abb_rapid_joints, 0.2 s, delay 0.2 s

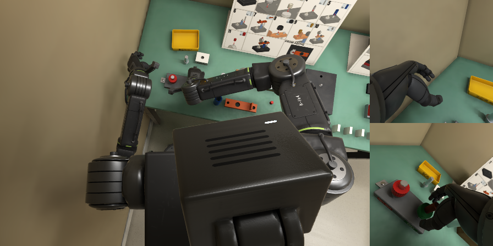R joints 63 10 -113 95 23 -81 116, 434 26 64, 0 0 -100, 99 -16 0, 50, tips 13 8 104, 20 71 106, 5 71 105, -8 34 55, -18 33 50. L joints -6 13 -11 118 -11 -65 79, 493 201 145, 44 -38 -82, -66 -75 0, 44, tips 13 -11 104, 20 -68 105, 5 -67 105, -8 -34 55, -18 -33 51. Torso joints 905. Base. Camera 119 62 1004, 15 0 -99, -2 -100 0
T_ROB_R: MoveAbsJ [63.2,9.9,-112.9,94.6,22.9,-80.9,115.8], vmax, fine, tool0;
T_ROB_R: g_MoveTo 50.2;
T_ROB_R: Set_thumb [12.6,8.2,104.4];
T_ROB_R: Set_index [19.6,70.8,105.6];
T_ROB_R: Set_middle [5.3,71.1,105.4];
T_ROB_R: Set_ring [-8.2,33.7,55.0];
T_ROB_R: Set_little [-18.1,32.9,50.2];
T_ROB_L: MoveAbsJ [-5.9,13.1,-10.6,117.9,-10.6,-64.9,78.5], vmax, fine, tool0;
T_ROB_L: g_MoveTo 43.9;
T_ROB_L: Set_thumb [12.7,-11.1,104.3];
T_ROB_L: Set_index [19.6,-67.8,105.0];
T_ROB_L: Set_middle [5.4,-67.4,104.8];
T_ROB_L: Set_ring [-8.2,-33.7,55.3];
T_ROB_L: Set_little [-17.8,-32.7,50.6];
Set_torso [905.3];
Set_base [0.0,0.0,0.0];

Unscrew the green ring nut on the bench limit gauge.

T_ROB_R: MoveAbsJ [62.6,7.9,-114.6,91.3,23.6,-81.0,119.5], vmax, fine, tool0;
T_ROB_R: g_MoveTo 50.3;
T_ROB_R: Set_thumb [12.8,7.9,104.4];
T_ROB_R: Set_index [19.6,69.9,105.6];
T_ROB_R: Set_middle [5.3,71.3,105.8];
T_ROB_R: Set_ring [-8.2,33.7,54.9];
T_ROB_R: Set_little [-18.0,32.9,50.6];
T_ROB_L: MoveAbsJ [-5.9,13.1,-10.6,117.8,-10.6,-64.7,78.6], vmax, fine, tool0;
T_ROB_L: g_MoveTo 44.0;
T_ROB_L: Set_thumb [12.8,-10.6,104.3];
T_ROB_L: Set_index [19.6,-68.0,105.0];
T_ROB_L: Set_middle [5.3,-67.5,104.8];
T_ROB_L: Set_ring [-8.2,-33.8,55.1];
T_ROB_L: Set_little [-17.6,-32.7,50.7];
Set_base [-0.1,-0.1,0.0];
